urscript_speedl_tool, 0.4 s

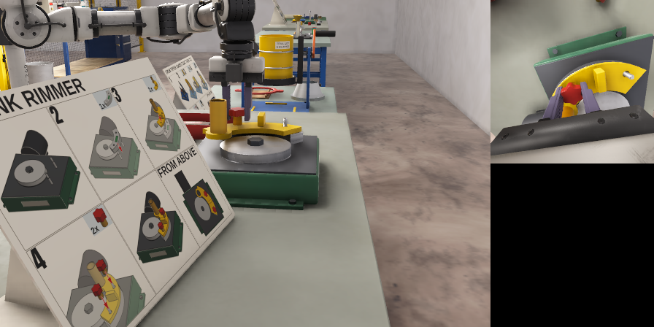R -19 254 1131, 0 100 0, 99 0 -15, 32. Base. Camera 369, 0 31 95, 100 1 0

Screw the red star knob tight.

speedl(in_tool([-0.002, 0.000, 0.000, 0.00, 0.01, 2.18]), a=5)
rq_move(255)
set_base([0.000, 0.000, 0.000])
